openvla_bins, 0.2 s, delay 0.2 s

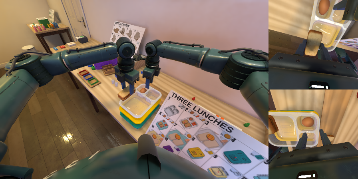R 88 -34 589, 0 71 71, 48 -62 62, 44. L -34 -2 509, 0 71 70, 74 47 -48, 45. Base. Head 6 45. Camera 578, 0 -71 -70

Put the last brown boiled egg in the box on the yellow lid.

169 140 139 128 72 74 143 132 132 131 128 128 128 94 128 128 128 128 128
